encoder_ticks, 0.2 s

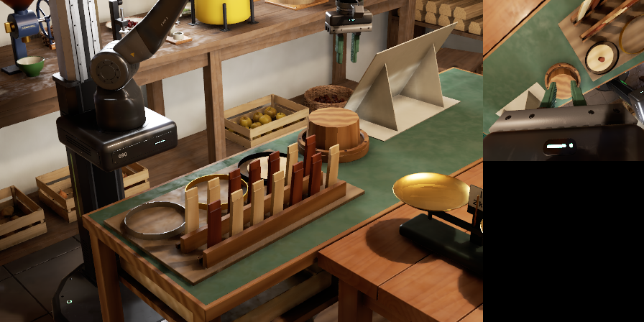R joints -40 51 34 0 96 68, 615 373 319, -1 -2 -100, -48 -88 2, 28. Torso joints 496. Base. Camera 1838 -976 936, -70 56 -45, 64 77 -4
1597,2633,2435,2042,3136,2822,28,496,0,0,2048

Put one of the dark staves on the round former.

1646,2622,2521,2046,3078,3012,28,496,0,0,2048
